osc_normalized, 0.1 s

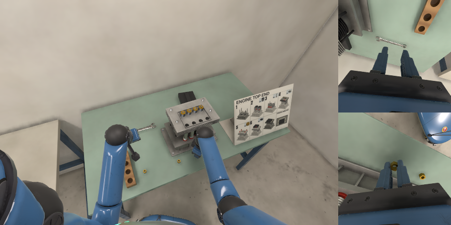R 504 -85 56, 0 0 -100, -91 40 0, 16. L 439 243 248, 42 6 -91, -47 87 -16, 32. Base. Camera 104 12 924, 61 10 -79, 17 -99 0

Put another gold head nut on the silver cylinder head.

[0.000, 0.000, 0.000, 0.000, 0.000, 0.000, 0.99, -0.051, -0.037, -0.133, -0.050, 0.083, 0.111, 0.32, 0.000, 0.000, 0.000]
